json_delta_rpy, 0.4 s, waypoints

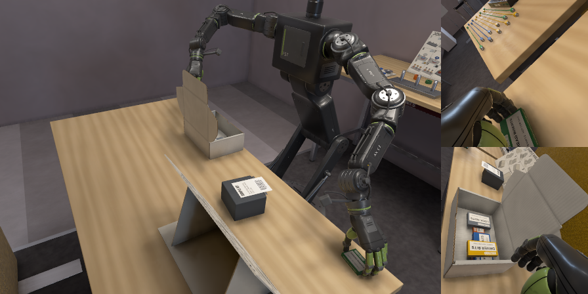R 447 -232 172, 6 9 -99, 57 82 10, 60, tips 15 10 125, 21 85 125, 4 84 125, -13 85 121, -26 84 111. L 424 717 16, 1 0 -100, -17 -99 0, 65, tips 16 -8 124, 21 -87 125, 4 -88 126, -13 -88 122, -27 -83 109. Base. Camera 1049 1003 729, -43 -73 -53, -87 50 3

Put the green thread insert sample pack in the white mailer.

{"right": {"position": {"x": 0.4, "y": 0.5, "z": -0.3}, "rotation": {"roll": -0.1, "pitch": 0.0, "yaw": 0.0}, "thumb": {"thumb_x": 0.2, "thumb_y": -0.1, "thumb_z": 0.0}, "index": {"index_x": 0.0, "index_y": -0.4, "index_z": 0.4}, "middle": {"middle_x": 0.0, "middle_y": 0.2, "middle_z": 0.0}, "ring": {"ring_x": 0.0, "ring_y": -0.4, "ring_z": 0.0}, "little": {"little_x": -1.2, "little_y": 3.4, "little_z": -1.7}}, "left": {"position": {"x": -2.2, "y": -19.7, "z": 48.1}, "rotation": {"roll": -0.1, "pitch": 0.1, "yaw": -2.0}, "grip": 0.52, "thumb": {"thumb_x": -0.1, "thumb_y": -22.0, "thumb_z": -2.2}, "index": {"index_x": -0.3, "index_y": 13.5, "index_z": -1.2}, "middle": {"middle_x": 0.2, "middle_y": 7.9, "middle_z": -0.6}, "ring": {"ring_x": 0.2, "ring_y": 2.8, "ring_z": -0.5}}, "base": {"forward": 0.0, "left": -0.1, "turn_left": 0.0}}
